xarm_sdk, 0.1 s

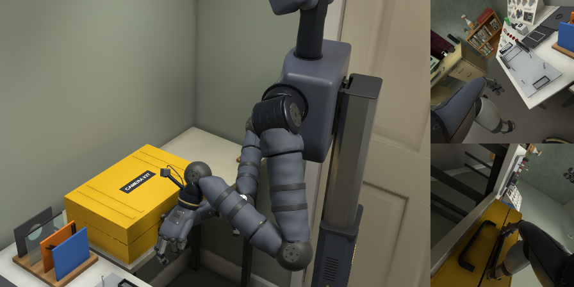R 395 126 95, 95 -26 -19, 27 96 0, 86, tips 17 -6 124, 25 94 126, 5 97 125, -10 43 56, -22 42 51. L 279 399 203, -4 -11 -99, -30 -95 12, 69, tips 15 -5 125, 24 -89 125, 7 -89 125, -10 -41 66, -21 -39 60. Base. Camera -215 1499 1290, 28 -80 -53, -94 -35 3
right.set_servo_cartesian([394.7, 125.8, 95.1, -179.3, 79.0, 165.1])
right.set_gripper_position(762)
right.move_thumb(16.8, -5.7, 124.4)
right.move_index(25.1, 94.0, 126.1)
right.move_middle(5.3, 96.7, 125.3)
right.move_ring(-10.1, 42.7, 56.0)
right.move_little(-21.7, 41.8, 51.2)
left.set_servo_cartesian([278.9, 398.8, 203.0, 173.2, 0.0, -17.6])
left.set_gripper_position(613)
left.move_thumb(15.1, -4.8, 124.7)
left.move_index(23.9, -89.2, 125.5)
left.move_middle(6.6, -88.9, 125.4)
left.move_ring(-10.0, -40.6, 65.6)
left.move_little(-21.2, -38.8, 59.8)
base.move(0.0, 0.0, 0.0)

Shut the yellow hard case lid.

right.set_servo_cartesian([396.0, 128.5, 93.1, -178.8, 79.4, 165.7])
right.set_gripper_position(634)
right.move_thumb(14.8, 0.6, 125.3)
right.move_index(23.1, 94.6, 126.1)
right.move_middle(6.3, 98.2, 125.3)
right.move_ring(-10.1, 42.7, 57.5)
right.move_little(-21.3, 41.3, 50.9)
left.set_servo_cartesian([279.1, 399.6, 202.6, 173.1, 0.0, -17.6])
left.move_thumb(15.2, -5.0, 124.7)
left.move_middle(6.1, -89.3, 125.5)
left.move_little(-20.9, -38.7, 59.9)
